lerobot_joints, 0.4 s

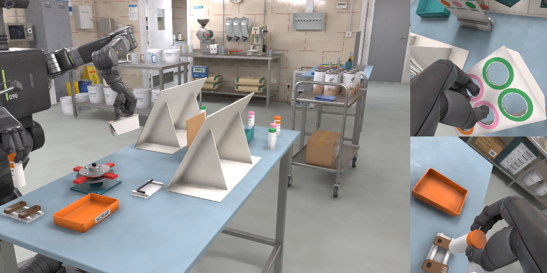R joints 49 79 -39 134 -121 84 -120, 387 -328 1043, -1 0 -100, 98 -18 -1, 23, tips 16 27 124, 23 65 125, 6 66 125, -10 43 56, -22 42 51. L joints 112 27 -107 104 91 -89 124, 440 94 1048, -21 -25 -95, -61 -72 32, 0, tips 15 -36 124, 16 -58 125, 6 -44 74, -10 -41 66, -21 -39 59. Torso joints 333. Base. Camera 1208 -985 1380, -36 88 -30, 93 37 -1
{"right_j1.pos": 49.0, "right_j2.pos": 78.6, "right_j3.pos": -38.9, "right_j4.pos": 133.6, "right_j5.pos": -120.8, "right_j6.pos": 84.1, "right_j7.pos": -120.0, "right_grip.pos": 24, "right_thumb_x.pos": 15.7, "right_thumb_y.pos": 27.1, "right_thumb_z.pos": 124.2, "right_index_x.pos": 23.2, "right_index_y.pos": 64.7, "right_index_z.pos": 125.2, "right_middle_x.pos": 5.6, "right_middle_y.pos": 66.2, "right_middle_z.pos": 125.3, "right_ring_x.pos": -9.8, "right_ring_y.pos": 43.0, "right_ring_z.pos": 55.6, "right_little_x.pos": -21.9, "right_little_y.pos": 42.0, "right_little_z.pos": 51.0, "left_j1.pos": 112.0, "left_j2.pos": 27.3, "left_j3.pos": -106.7, "left_j4.pos": 104.1, "left_j5.pos": 91.4, "left_j6.pos": -89.3, "left_j7.pos": 123.7, "left_grip.pos": 0, "left_thumb_x.pos": 14.7, "left_thumb_y.pos": -35.6, "left_thumb_z.pos": 124.4, "left_index_x.pos": 16.1, "left_index_y.pos": -57.8, "left_index_z.pos": 125.1, "left_middle_x.pos": 6.3, "left_middle_y.pos": -43.9, "left_middle_z.pos": 74.1, "left_ring_x.pos": -9.9, "left_ring_y.pos": -40.8, "left_ring_z.pos": 66.1, "left_little_x.pos": -21.0, "left_little_y.pos": -39.1, "left_little_z.pos": 59.3, "t1.pos": 333.1, "forward.pos": 0.0, "left.pos": 0.0, "turn_left.pos": 0.0}

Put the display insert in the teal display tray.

{"right_j1.pos": 49.0, "right_j2.pos": 78.5, "right_j3.pos": -38.9, "right_j4.pos": 133.5, "right_j5.pos": -120.9, "right_j6.pos": 84.1, "right_j7.pos": -120.0, "right_grip.pos": 8, "right_thumb_x.pos": 16.7, "right_thumb_y.pos": 44.1, "right_thumb_z.pos": 119.2, "right_index_x.pos": 22.2, "right_index_y.pos": 57.5, "right_index_z.pos": 123.2, "right_middle_x.pos": 5.6, "right_middle_y.pos": 58.0, "right_middle_z.pos": 122.3, "right_ring_x.pos": -9.9, "right_ring_y.pos": 42.4, "right_ring_z.pos": 56.1, "right_little_x.pos": -21.5, "right_little_y.pos": 42.0, "right_little_z.pos": 51.0, "left_j1.pos": 107.8, "left_j2.pos": 27.6, "left_j3.pos": -108.6, "left_j4.pos": 104.4, "left_j5.pos": 87.3, "left_j6.pos": -86.4, "left_j7.pos": 124.3, "left_grip.pos": 0, "left_thumb_x.pos": 14.9, "left_thumb_y.pos": -36.2, "left_thumb_z.pos": 124.4, "left_index_x.pos": 16.1, "left_index_y.pos": -57.8, "left_index_z.pos": 125.1, "left_middle_x.pos": 6.3, "left_middle_y.pos": -43.9, "left_middle_z.pos": 74.2, "left_ring_x.pos": -9.9, "left_ring_y.pos": -40.8, "left_ring_z.pos": 66.3, "left_little_x.pos": -20.8, "left_little_y.pos": -39.1, "left_little_z.pos": 59.2, "t1.pos": 333.1, "forward.pos": 0.0, "left.pos": 0.0, "turn_left.pos": 0.0}
